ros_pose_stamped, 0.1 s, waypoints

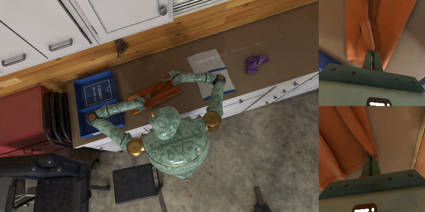R 559 -130 35, 49 7 -87, 86 11 50, 4. L 428 167 44, 35 5 -94, -93 -11 -35, 5. Base. Camera -66 22 1246, 33 1 -94, -29 -95 -11
right_pose: {position: {x: 0.5592, y: -0.1303, z: 0.0354}, orientation: {x: 0.640, y: 0.724, z: 0.195, w: 0.169}}
right_gripper: {position: 0.0036}
left_pose: {position: {x: 0.4277, y: 0.1674, z: 0.0439}, orientation: {x: -0.736, y: 0.653, z: -0.117, w: 0.135}}
left_gripper: {position: 0.0047}
base: {forward: 0.0000, left: 0.0000, turn_left: 0.000}

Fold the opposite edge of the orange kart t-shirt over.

right_pose: {position: {x: 0.5588, y: -0.1299, z: 0.0349}, orientation: {x: 0.639, y: 0.724, z: 0.196, w: 0.170}}
right_gripper: {position: 0.0000}
left_pose: {position: {x: 0.4255, y: 0.1672, z: 0.0391}, orientation: {x: -0.736, y: 0.652, z: -0.118, w: 0.136}}
left_gripper: {position: 0.0064}
base: {forward: 0.0001, left: 0.0000, turn_left: 0.000}
